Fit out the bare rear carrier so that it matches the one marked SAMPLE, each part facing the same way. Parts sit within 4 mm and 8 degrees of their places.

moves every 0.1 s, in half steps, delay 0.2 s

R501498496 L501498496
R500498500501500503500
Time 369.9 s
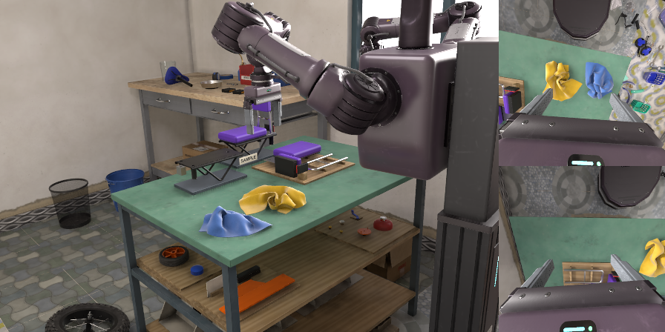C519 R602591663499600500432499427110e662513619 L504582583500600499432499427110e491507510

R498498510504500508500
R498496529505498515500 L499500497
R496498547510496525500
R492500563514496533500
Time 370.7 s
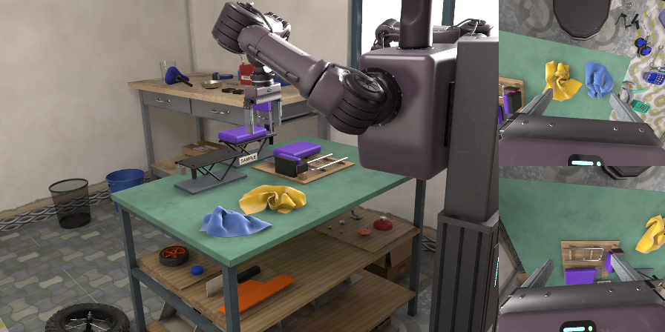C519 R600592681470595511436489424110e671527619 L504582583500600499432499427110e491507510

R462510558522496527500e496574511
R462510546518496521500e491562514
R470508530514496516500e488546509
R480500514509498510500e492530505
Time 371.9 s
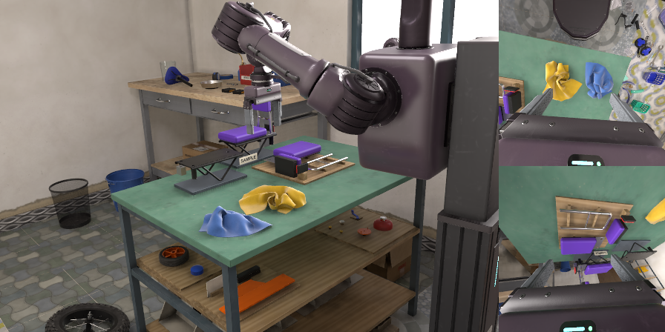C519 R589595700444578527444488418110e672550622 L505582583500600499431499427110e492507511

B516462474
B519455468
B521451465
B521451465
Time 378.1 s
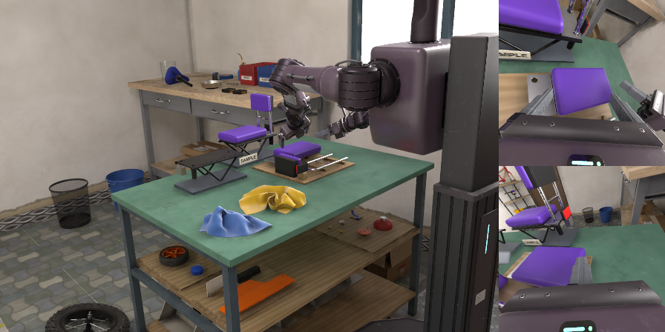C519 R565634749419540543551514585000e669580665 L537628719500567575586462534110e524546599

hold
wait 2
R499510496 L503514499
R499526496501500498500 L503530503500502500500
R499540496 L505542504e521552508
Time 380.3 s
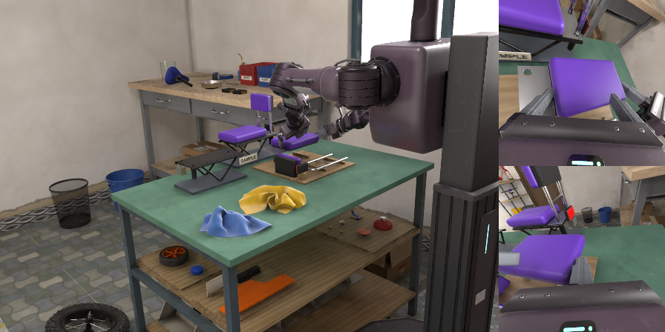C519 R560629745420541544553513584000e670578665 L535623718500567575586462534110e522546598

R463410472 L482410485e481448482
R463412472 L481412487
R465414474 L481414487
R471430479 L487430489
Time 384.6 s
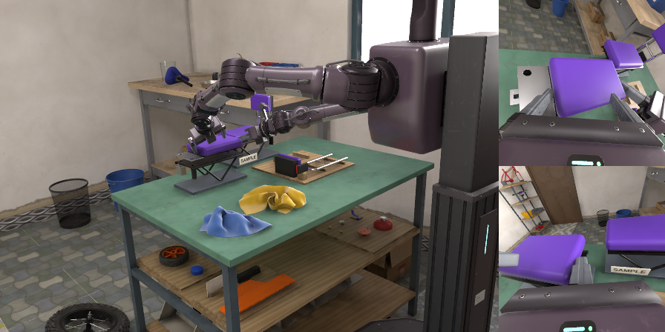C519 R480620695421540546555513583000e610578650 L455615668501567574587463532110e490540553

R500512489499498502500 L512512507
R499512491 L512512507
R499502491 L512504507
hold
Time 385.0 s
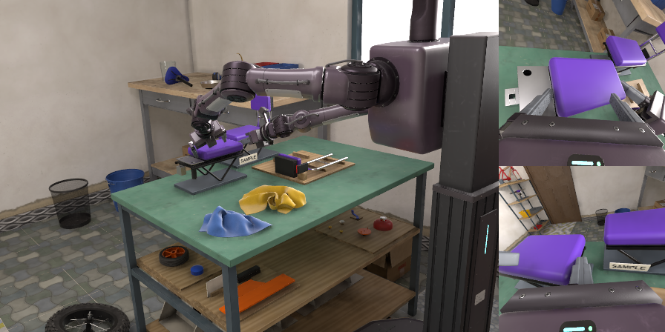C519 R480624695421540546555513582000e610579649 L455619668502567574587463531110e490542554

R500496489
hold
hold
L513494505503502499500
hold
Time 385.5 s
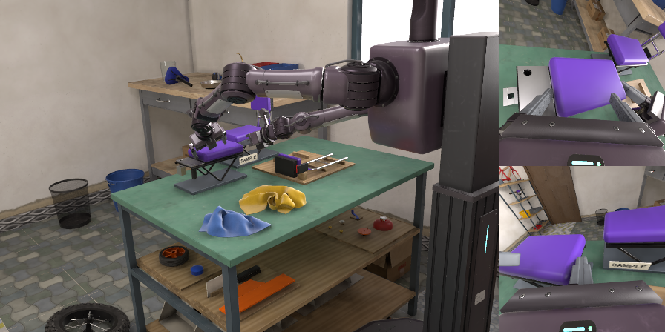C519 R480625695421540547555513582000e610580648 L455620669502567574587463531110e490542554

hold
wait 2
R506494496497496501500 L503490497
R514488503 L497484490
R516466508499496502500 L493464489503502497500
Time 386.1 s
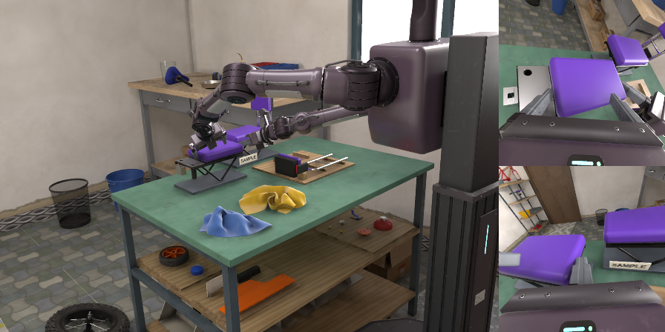C519 R480625695421540546555513583000e610580649 L455620668502567574587463532110e490542553

R516448504500496500500 L495446490501502496500
R520448486498498499500 L503444491493502491500
R530462464498498499540 L510456489483500488464
R543480441498498499540 L511476487478500485500
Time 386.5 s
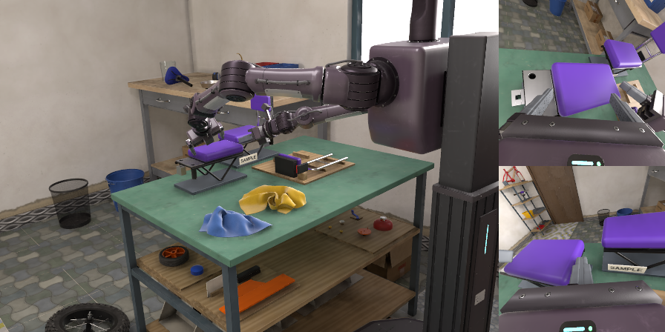C519 R483618695419540544553514584000e616578655 L453612667505566575587460530110e490538551

R553494424500500500540 L512492485476500483500
R558500417500500500540 L512500483478500484500
R559498415500500500540 L511500483481500487500
R555498418500500500540 L512498485483500489500
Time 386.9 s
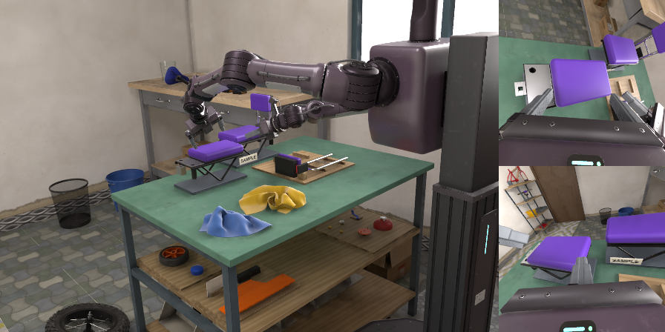C519 R493614681419541543552515584008e629582659 L455608664514576563582455537103e492534558

R553502424500500500540 L511498487484500490500
R540502442500500500530e524516498 L509498488488500491500
R526500463 L507500492491500495500
R512498483 L504498495
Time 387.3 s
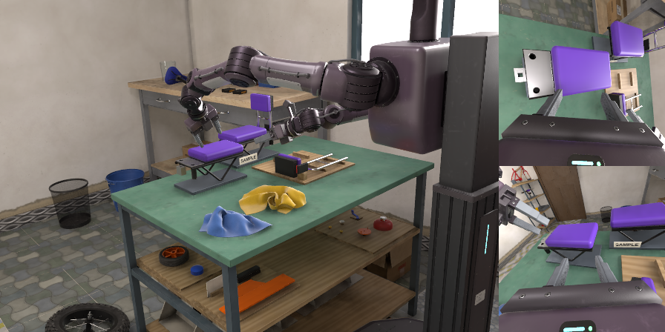C519 R504614664419541543552515584065e637585660 L457608661520582553578453542074e494533563

R505498493 L505498498
hold
L503498499500500500500
hold
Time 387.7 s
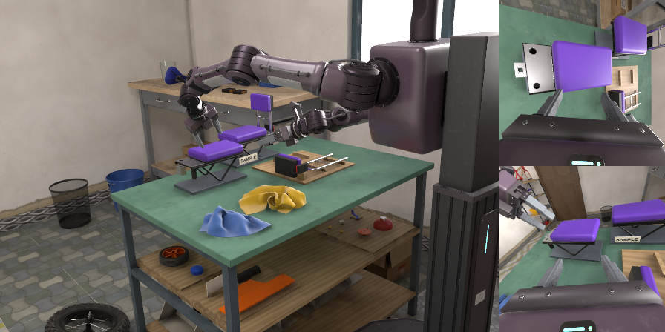C519 R506614661419541543552515584074e638586660 L457608660522583551577453544074e495532564

L505498498
hold
hold
hold
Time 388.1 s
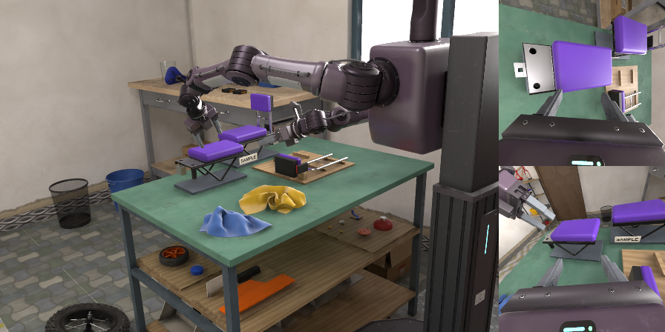C519 R506614661419541543552515584074e638586660 L457608660522583551577453544074e495533564

hold
R504500501 L506498500
hold
L506498500
R504498499
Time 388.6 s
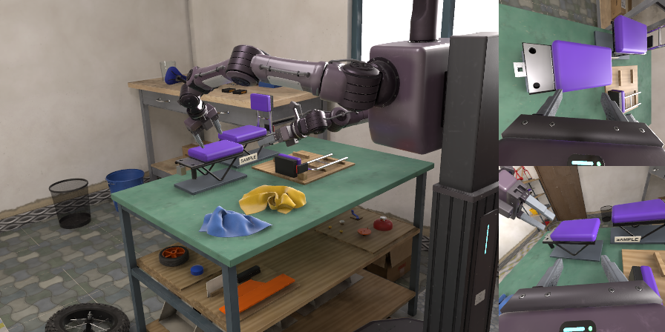C519 R506614661419541543552515584074e638586660 L458608660522583551577453544074e495532564

hold
hold
R503494499 L503494497
R502482501e499486497 L503482497e503496514
R502466501e499468497 L504466499e505480515
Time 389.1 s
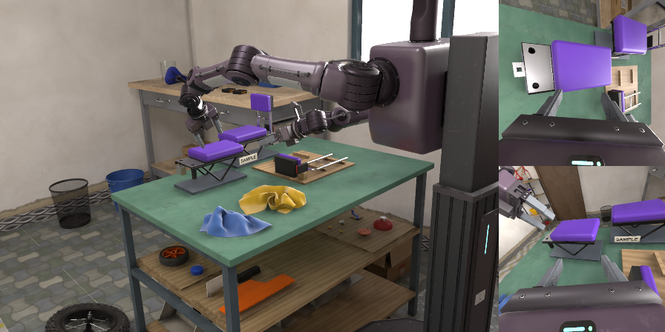C519 R506614661419541543552515584074e638586660 L458608660522583551577453544074e495532564

R503454499e498458499 L504454499e505464515
R505448498e497456501 L505446498e504458512
R504448499e497456501 L503446497e505460510
R502454501e496460499 L503454497e504464512
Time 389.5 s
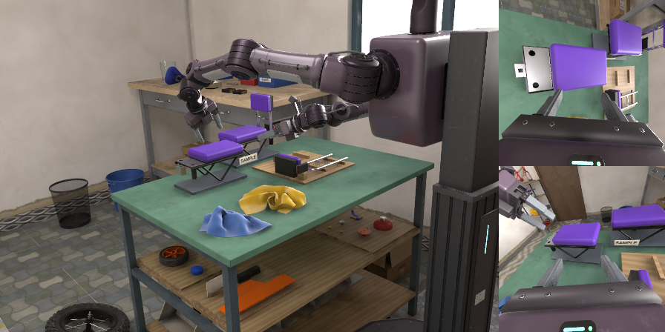C519 R506606661419541543552515584074e638577660 L458601660522583551577453544074e495524565

R502458501e497462497 L503460499e504466512
R503466499e497462497 L503468499e503470514
R503482499e496472499 L505480498e504482512
hold
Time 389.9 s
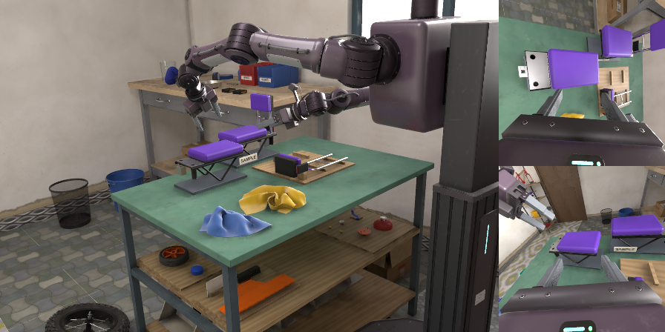C519 R506596661419541543552515584074e638568660 L458591660522583551577453544074e495515565

hold
hold
hold
hold
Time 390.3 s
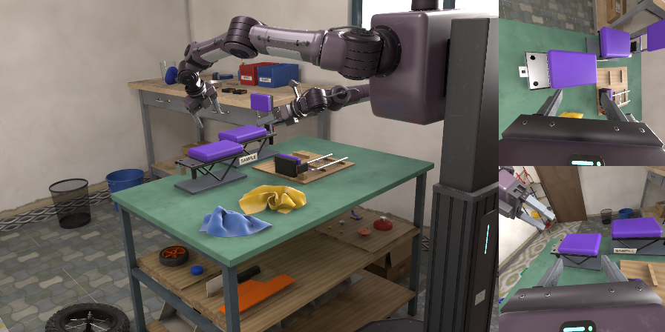C519 R506595661419541543552515584074e638567660 L458590660522583551577453544074e495514565

B499502496
B497505488
B494510478
B491516468
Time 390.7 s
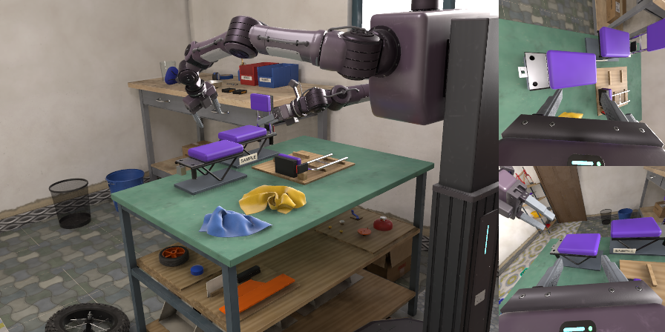C519 R507595662420541544553515583074e639566659 L459590662523583550577453543074e494514565

B488521458
B486525449
B484528441
B483531435
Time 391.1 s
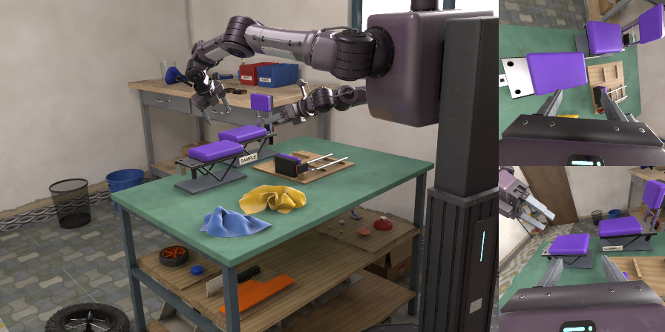C519 R517595666426541554563515576074e648566647 L469589672529583547582453533074e492514572

B482534429
B481537425
B480538423
R501498496 B480538423
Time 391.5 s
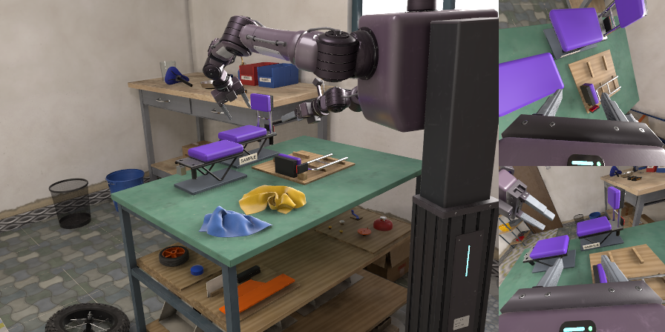C519 R536595671439541568578515561074e659566624 L490589687538583540587453514074e491514584

B480538423
B481537424
B481535427
B482533432
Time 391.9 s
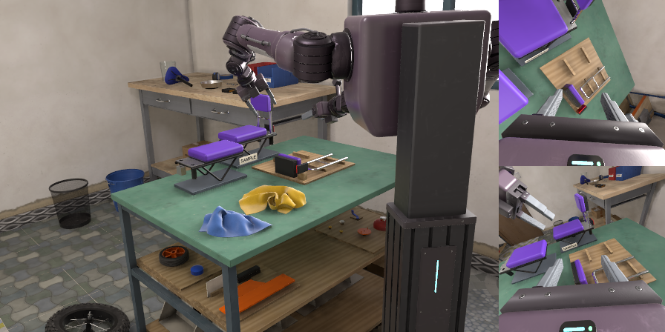C519 R556595670457541581590515541074e665566596 L516589697547583530588453493074e493514597

B484530438
B486526445
B488522454
B490518463
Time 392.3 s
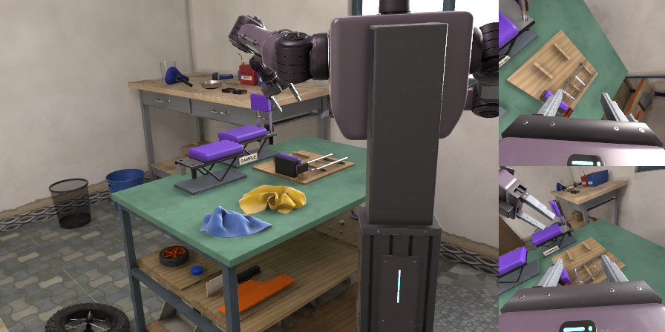C519 R573595666474541587596515522074e666566572 L538589700552583520585453476074e497514607

B492513473
L501498496 B495508483
hold
hold
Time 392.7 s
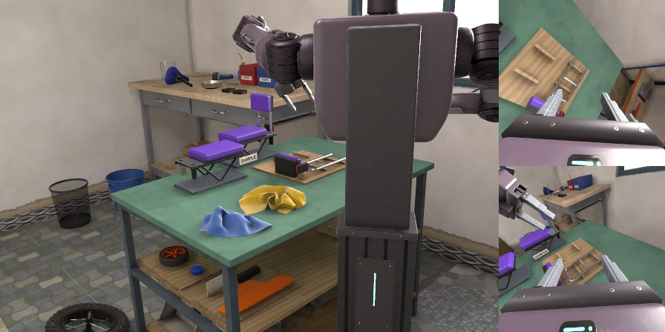C519 R580595664481541589598515514074e664566562 L549590701553583516583453469074e499514611

hold
hold
hold
hold
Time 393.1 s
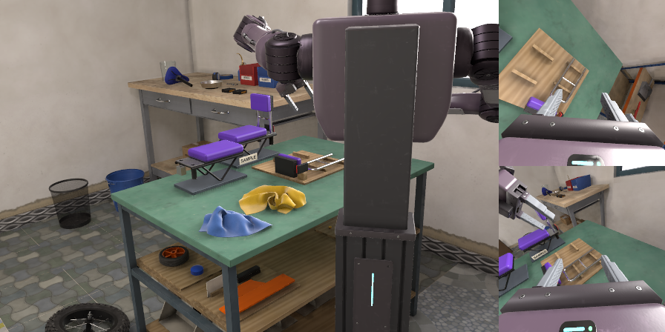C519 R581595664482541589598515513074e664566562 L549590701553583516583453469074e499514611

R501498496 L503490480497494503500
L506484466492488505500
L504492453484478509500
L500510447478470513500
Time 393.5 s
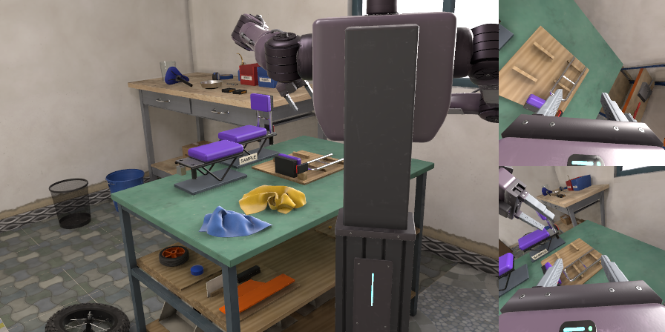C519 R580595664482541589598515514074e664566562 L549588699552584516584454472074e497513611

L494530445474466514500
L489546447474464514500
L486558450473464516500
L483562453471464515500
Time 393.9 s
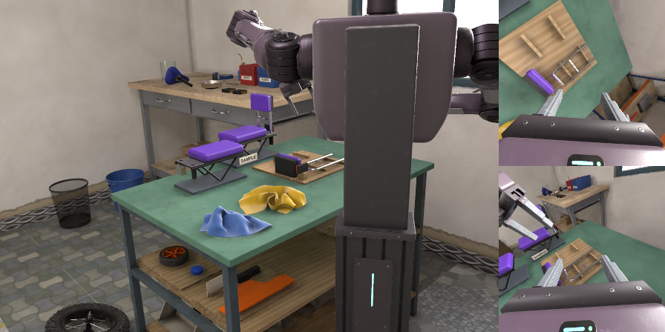C519 R580595664482541589598515514074e664566562 L548594687539592511592461505074e493511609

L481568453471464515500
L480572455473464516500
L480576456473464516500
L481578459473464516500
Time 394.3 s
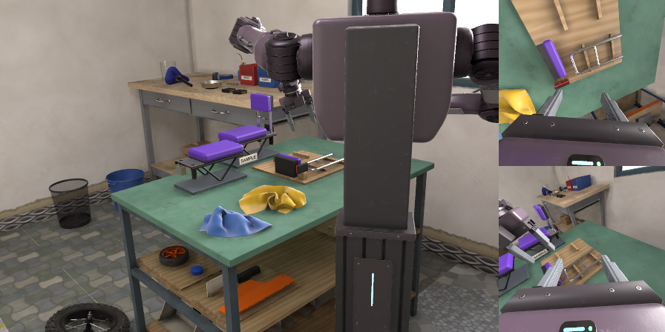C519 R580595664481541589598515514074e664566562 L544608678528596501591474533074e495515610

L481578463476466515500
L486572467478470513500
L492554476484478509500
L497536484492488505500
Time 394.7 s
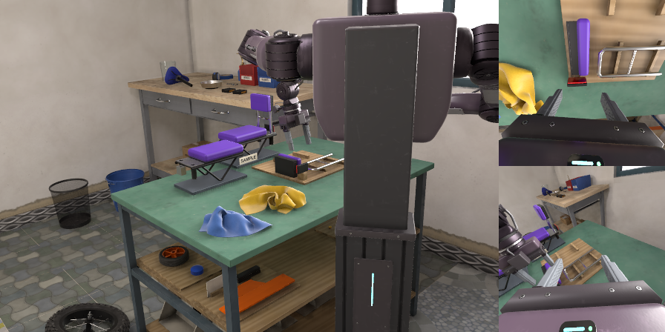C519 R580595664482541589598515514074e664566562 L539627670517597486578495562074e504527614

L500516489
L500502494
hold
hold
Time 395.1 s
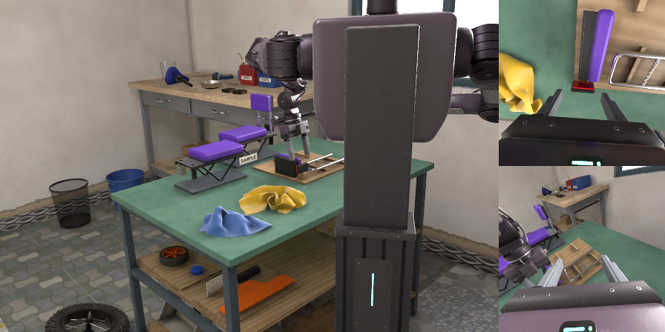C519 R580595664482541589598515514074e664566562 L539632668516597483575499567074e506531614

hold
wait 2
L504510495
L507526492
L510536489
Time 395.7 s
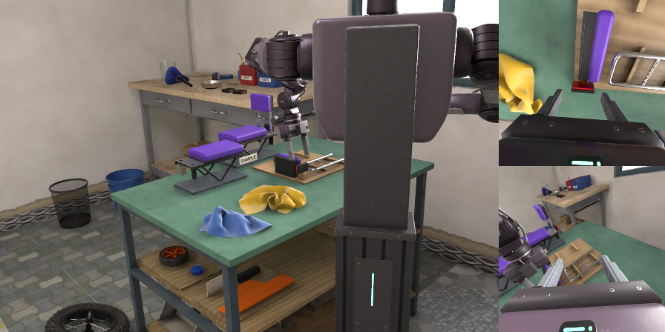C519 R580595664482541589598515514074e664566562 L539633668516597483575499566074e507532614

L512538491
L510536491
L506528489
L503512492
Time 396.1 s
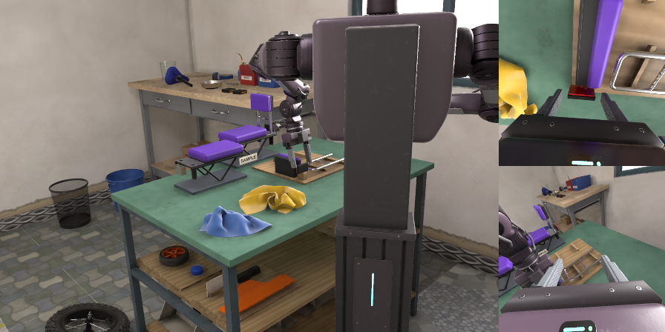C519 R580595664482541589598515514074e664566562 L541642667516597483575500566074e510537614

L500502494
hold
L501498496501500498467
hold
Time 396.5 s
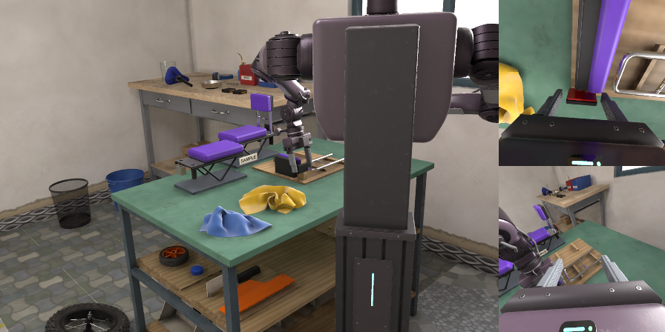C519 R580595664482541589598515514074e664566562 L541644666516597483575499566074e510538614

hold
hold
hold
hold
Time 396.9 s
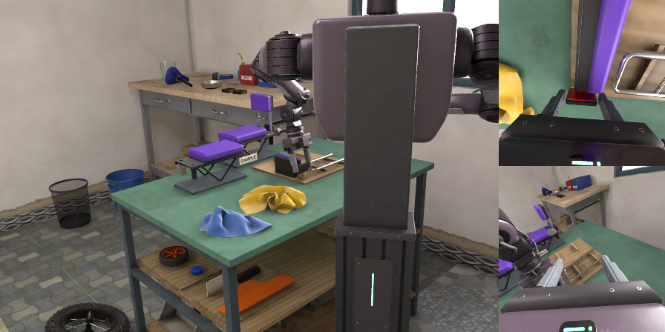C519 R580595664482541589598515514074e664566562 L541644666517597483575499566053e510539614

hold
hold
L501480496
L501462496
L497450497
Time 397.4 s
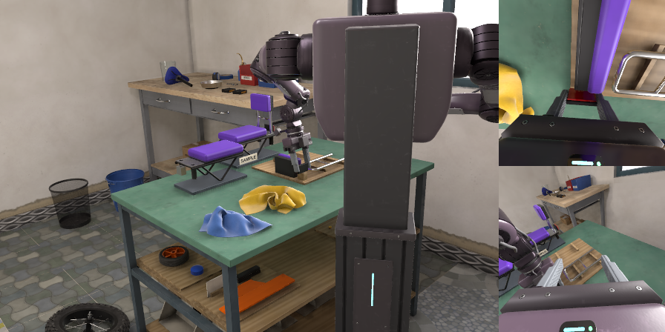C519 R580595664482541589598515514074e664566562 L541643667517597483575499566053e509538614

L489446500500498500500
L469440510500494500500e487464500
L448438515500488500500
L431438513500476500500
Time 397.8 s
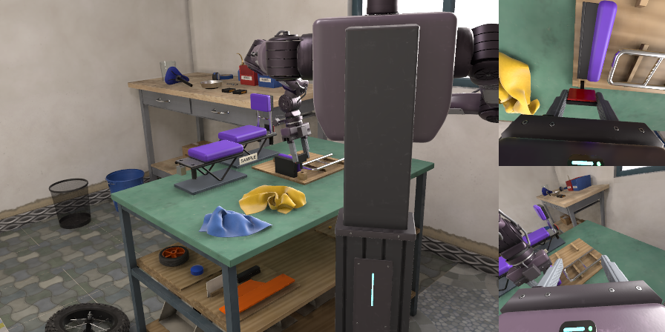C519 R580595664481541589598515514074e664567562 L538631668517597484573499568053e504530614

L420442505500464500500
L411448498500458500500
L409456493498454499500
L408462490497452501500
